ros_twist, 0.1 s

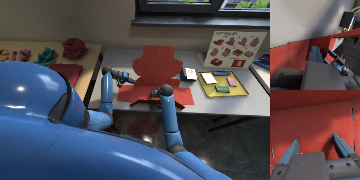R 515 38 779, 34 17 -92, 44 -90 0, 93. L 528 245 821, 39 -71 -59, 22 -55 81, 0. Base. Camera 89 29 1476, 48 23 -85, 43 -90 0

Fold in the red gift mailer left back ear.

right_twist: {linear: {x: 0.000, y: 0.000, z: 0.000}, angular: {x: 0.00, y: 0.00, z: 0.00}}
right_gripper: {position: 0.094}
left_twist: {linear: {x: -0.011, y: -0.075, z: 0.011}, angular: {x: 0.24, y: -0.04, z: 0.12}}
left_gripper: {position: 0.001}
cmd_vel: {linear: {x: 0.000, y: 0.000}, angular: {z: 0.00}}
